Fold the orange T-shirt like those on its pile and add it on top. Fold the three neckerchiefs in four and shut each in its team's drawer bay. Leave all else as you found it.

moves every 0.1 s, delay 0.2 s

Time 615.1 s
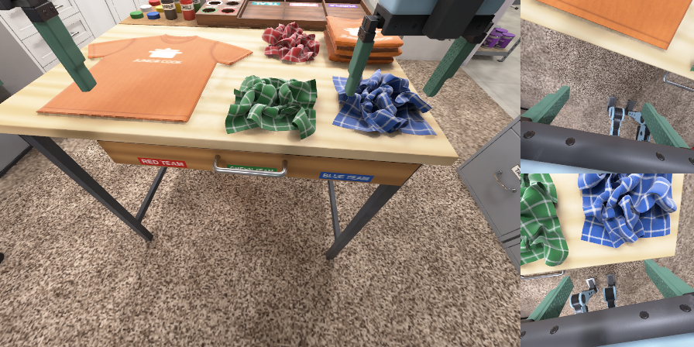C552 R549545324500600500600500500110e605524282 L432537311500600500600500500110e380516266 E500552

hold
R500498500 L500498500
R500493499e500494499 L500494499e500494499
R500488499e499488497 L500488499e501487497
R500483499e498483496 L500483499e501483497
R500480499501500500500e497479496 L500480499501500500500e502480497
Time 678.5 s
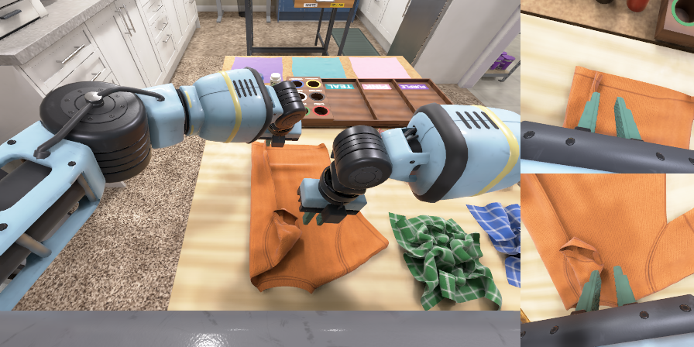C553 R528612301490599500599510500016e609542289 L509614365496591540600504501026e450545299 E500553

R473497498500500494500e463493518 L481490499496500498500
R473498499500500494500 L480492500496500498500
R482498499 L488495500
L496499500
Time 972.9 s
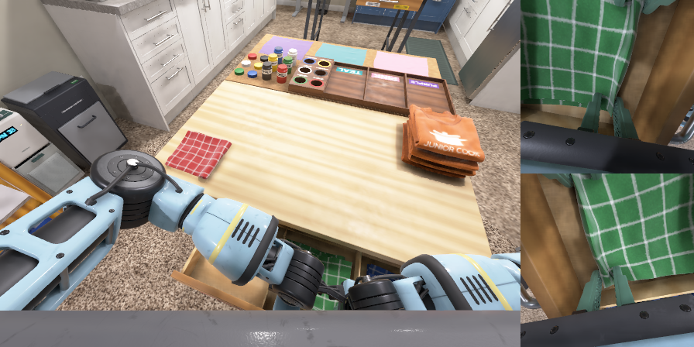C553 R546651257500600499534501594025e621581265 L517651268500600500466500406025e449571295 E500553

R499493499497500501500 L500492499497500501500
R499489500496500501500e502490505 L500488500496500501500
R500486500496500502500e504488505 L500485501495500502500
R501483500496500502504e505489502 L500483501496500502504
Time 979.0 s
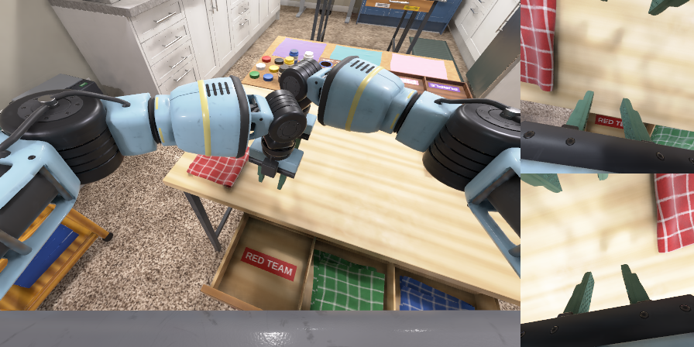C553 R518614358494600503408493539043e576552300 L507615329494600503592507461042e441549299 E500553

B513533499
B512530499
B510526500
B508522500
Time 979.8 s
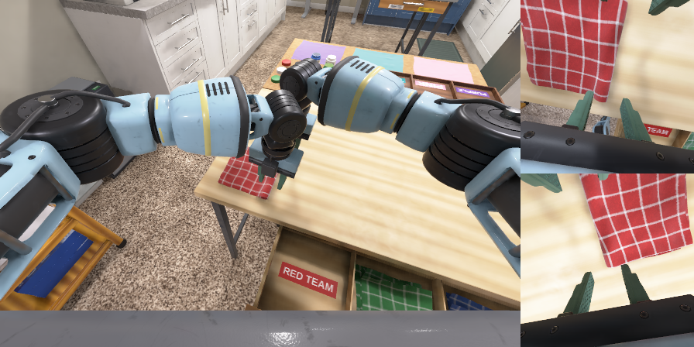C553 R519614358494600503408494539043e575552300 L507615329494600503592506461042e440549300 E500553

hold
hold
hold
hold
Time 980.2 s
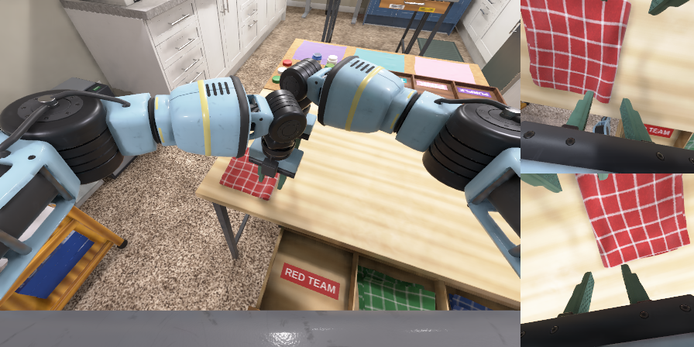C553 R518614358494600503408493539043e574552300 L507615329494600503592507461042e439549300 E500553

R498508498 L498507499500499500500
R496516496500499500503 L495514497500499500503
R496520496 L495518497499499500500
R497517499500499500500 L497517499499498500496
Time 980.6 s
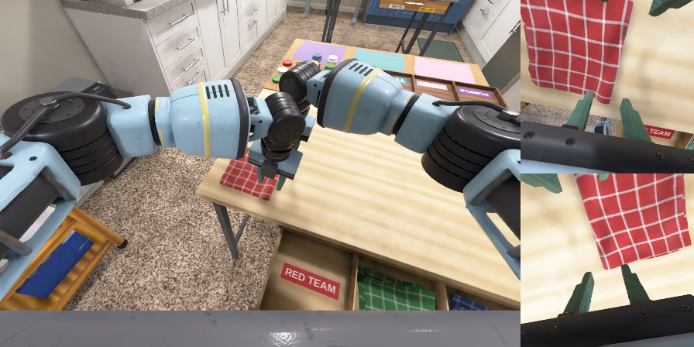C553 R517618357494600503408493538043e574554300 L506619328494600503592507462045e438550300 E500553

R498517500500499500495 L499517500500499500500
R499516501 L500517500
R499514501 L500515499
R499511501 L500511499
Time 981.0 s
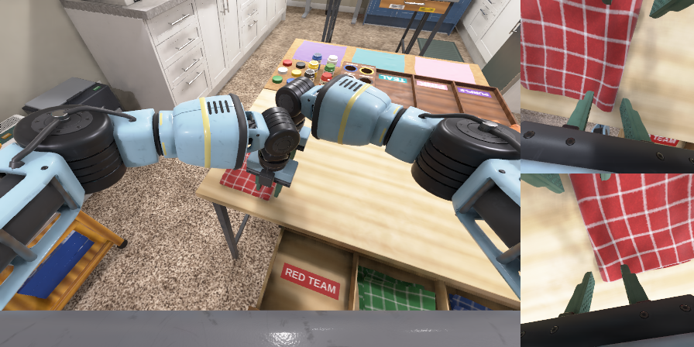C553 R517624357494600503407493537041e572557300 L505625328494600502593506463041e438554299 E500553

R500506501 L500506500
R500502500500500501494 L500503500500500501494
R500501500 L499503500
R500501501500500501500 L498503501501500501500
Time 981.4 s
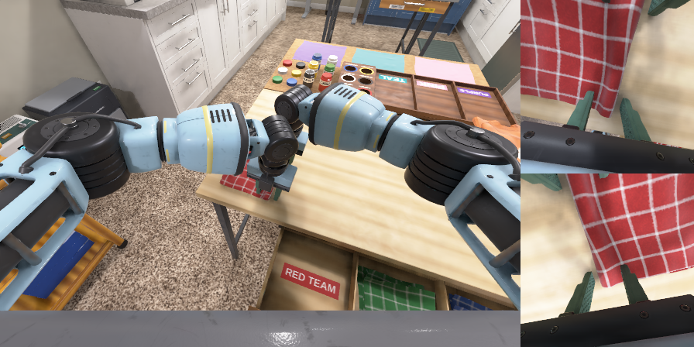C553 R516628357493600503407493537035e571560299 L506629328494600502593507463035e439556299 E500553

R499501501 L497503501501500501500
R499501501501500501494 L496503501500500502493
R498501501
R497501501500500501497 L496502502501499502500
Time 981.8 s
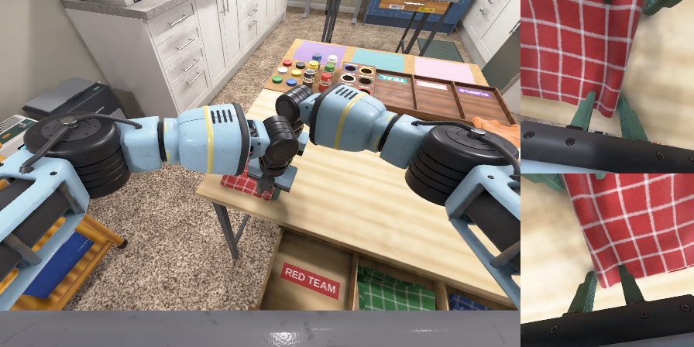C553 R516628357492600503408492537029e571560299 L505628328493600503592508463029e439556299 E500553

R496501501500500502500 L495502502
R497501501501500502496 L494503503501500502493
R497501501
R497501502500500501495 L495503502500500502495
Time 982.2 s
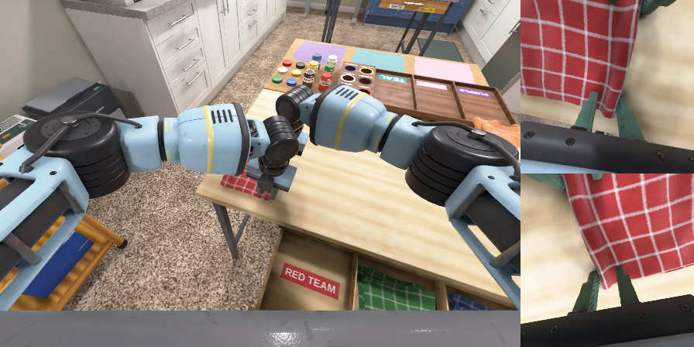C553 R515628357490599504408490537023e572561299 L504628328491600504592509463023e439556299 E500553

R497502502500500502500 L495503502500500503500
R498502502501500502495 L495503502501500502494
R498502502 L495503502501500502500
R497501502501500501495 L496503502501500502495
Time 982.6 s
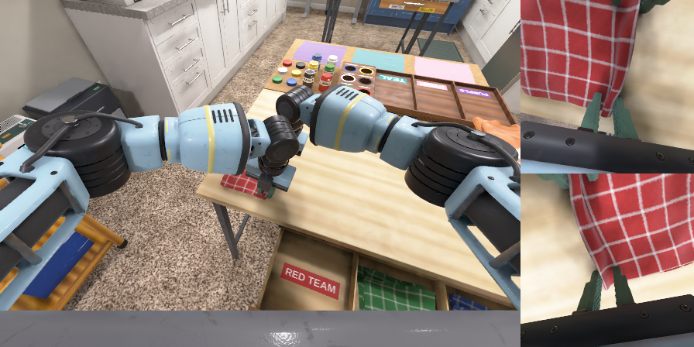C553 R514628358489599504408488537015e571561299 L503628329489599504592512463015e439556299 E500553

R497501502501500502500 L496503501501500503500
R498502501501500502497 L496504502501499503495
R498502501501500502500 L496504502e502497500
R498503501 L496504502500500502494
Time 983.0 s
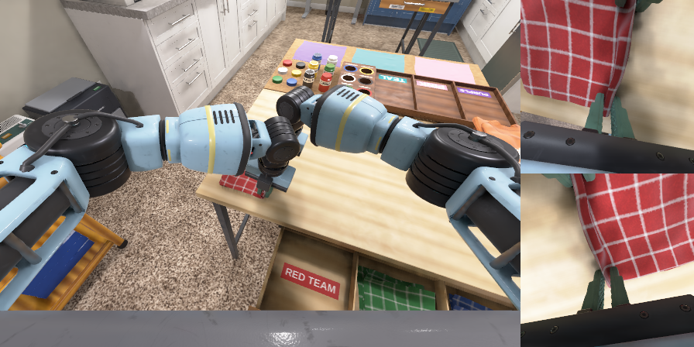C553 R513628358486599506408485537009e572561299 L502628329487599506592515463011e440555299 E500553

R498503501500500501500 L495504502501500502500
R498503501500500502500 L495503502501500502500
hold
hold
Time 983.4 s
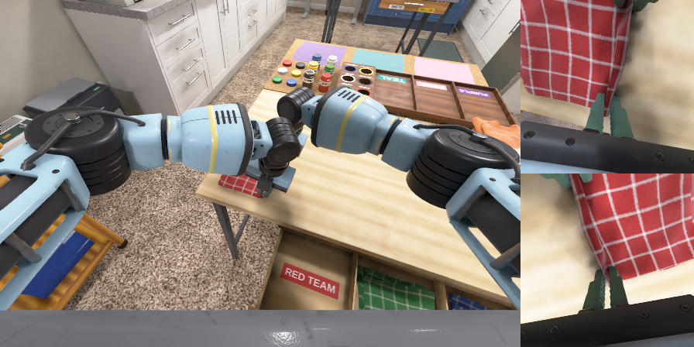C553 R513629359484598506409483537009e572562299 L502629329485599506592516463010e440554300 E500553

R501501500500500499500 L496501502
R502499500500500498500 L496499502
R503497500499500498500 L499497501500500499500
R503496500499500498500 L502495500499500498500
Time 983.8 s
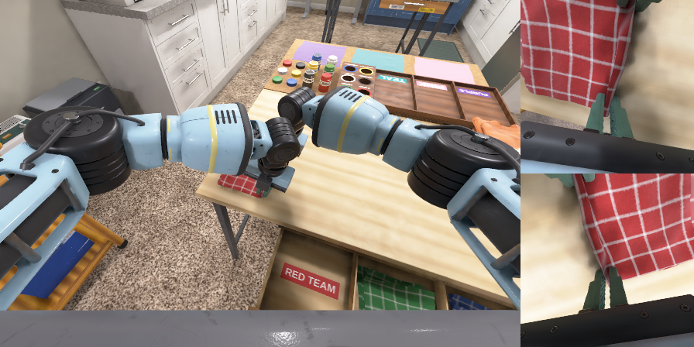C553 R513628358484599506409483537008e573562299 L501628329484599506591517463010e440554299 E500553

R504496499 L503495499
R504497499500500498500 L504496499499500499500
R506498498499499498495 L508498497499499498500
R509499496 L511499495
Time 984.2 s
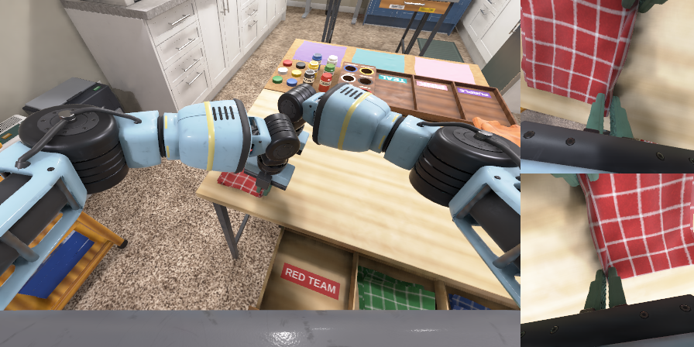C553 R514627358487599506408486537006e573560299 L502627329487599505592514463010e440554299 E500553

R515499494499499498500e515495499 L517500492500499498500
R519499492 L524500491499499498500
R523499491499499498500 L528500490499499498500
R526500491 L530500490
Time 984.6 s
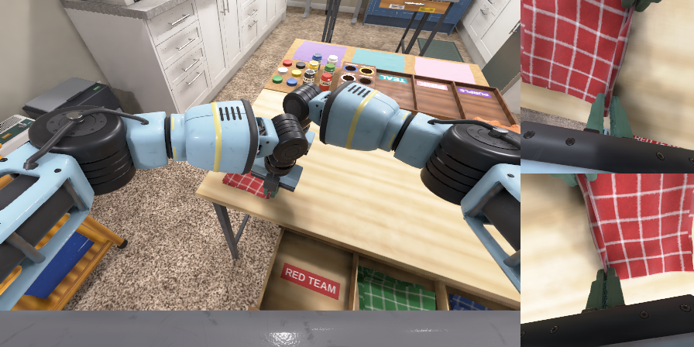C553 R519626356489599504407488536003e577559299 L508626327489599504593512464010e442554299 E500553

R527500490499499498500 L530499489500499498500e524500496
R528500489 L529499488499499498500e523499496
R529500489499499498500 L527499489499499498500
R530501489499500498500 L525500490499500498500
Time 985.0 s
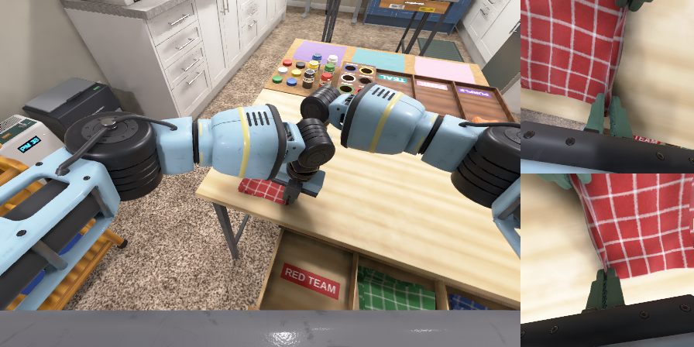C553 R532625351492600503407491535003e590558296 L523626322492600503594509466010e455555297 E500553

R529500488499506499500 L521499491500507498500
R528501484499513499500e527496487 L517500490500514499500
R528501479499517498500e529495485 L514501488499516499500
R528500476499517498500e529496483 L511501487499516498500
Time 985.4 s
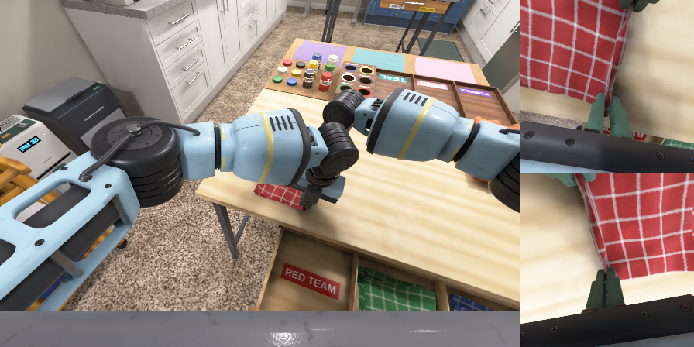C553 R545626345494600503410494543003e602557291 L532625317494600503590506456010e462556295 E500553

R526501475499516499500 L508501486499517498500
R522500476499517499500 L505500488499517499500
R517501477499517499500 L501501490499517500500
R514501478499517500500 L498500493500517500500
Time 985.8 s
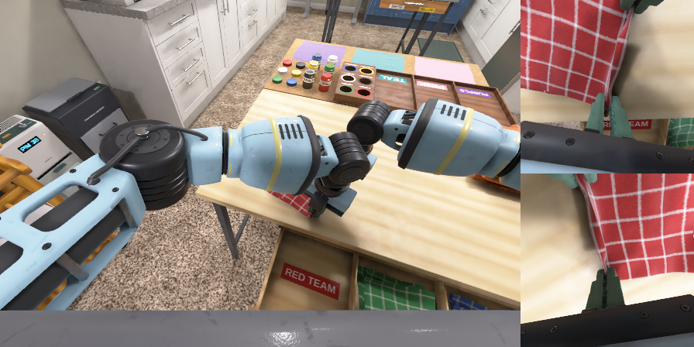C553 R556626335497600503424496565003e615556283 L536626312497600502576504435010e463557295 E500553

R511501478499517500500 L496500493500517500500
R508500478499517500500 L496500493500517500500
R505500477499518500500 L496499493500517500500e495495503
R503500476500518500500e511498489 L496499493500517500500
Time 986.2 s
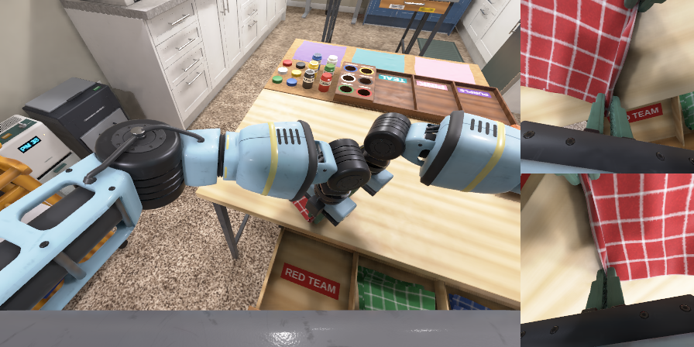C553 R561626325498600503444496583003e622556277 L535626308498600503556504417010e461557296 E500553

R501500476500517500500 L495500492500517500500
R500500476500517500500 L495500493500517500500
R499501476499517500500 L494500494500517500500
R498500477499518500500 L494499495500517500500
